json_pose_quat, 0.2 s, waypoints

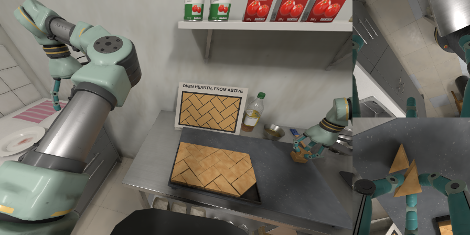R 545 -516 143, 0 0 -100, -61 80 0, 24, tips 0 -20 147, 17 10 146, -17 10 146. L 485 433 379, 0 0 -100, 0 -100 0, 142, tips 0 82 147, 71 -41 147, -71 -41 147. Base. Camera 113 10 627, 77 11 -63, 14 -99 0
{"right": {"position": [0.545, -0.516, 0.143], "rotation": [0.001, -0.320, 0.947, -0.001], "gripper": 0.024, "thumb": [0.000, -0.020, 0.147], "index": [0.017, 0.010, 0.146], "middle": [-0.017, 0.010, 0.146]}, "left": {"position": [0.485, 0.433, 0.379], "rotation": [0.000, -1.000, 0.000, 0.001], "gripper": 0.142, "thumb": [0.000, 0.082, 0.147], "index": [0.071, -0.041, 0.147], "middle": [-0.071, -0.041, 0.147]}, "base": [0.000, 0.000, 0.000]}

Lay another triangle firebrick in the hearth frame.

{"right": {"position": [0.508, -0.465, 0.145], "rotation": [0.001, -0.244, 0.970, -0.001], "gripper": 0.009, "thumb": [0.000, -0.011, 0.143], "index": [0.008, 0.004, 0.142], "middle": [-0.007, 0.004, 0.141]}}
